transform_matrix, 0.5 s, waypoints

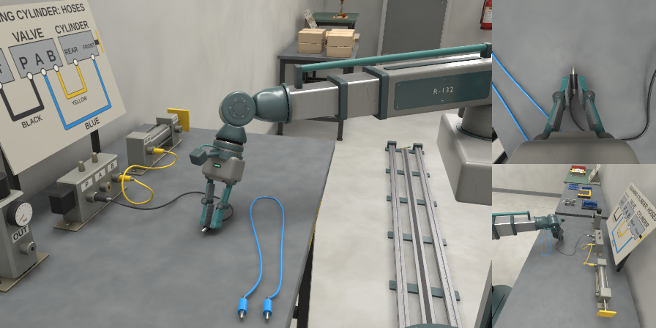R 623 358 26, 12 41 -90, 96 -27 0, 12. Camera 347 1111 490, 24 -89 -39, -97 -26 0
matrix: 0.244 0.962 0.119 0.623 0.869 -0.271 0.415 0.358 0.431 0.002 -0.902 0.026; gripper: 0.012

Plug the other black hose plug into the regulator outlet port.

matrix: 0.510 0.825 0.243 0.653 0.744 -0.565 0.356 0.404 0.431 0.000 -0.902 0.088; gripper: 0.000
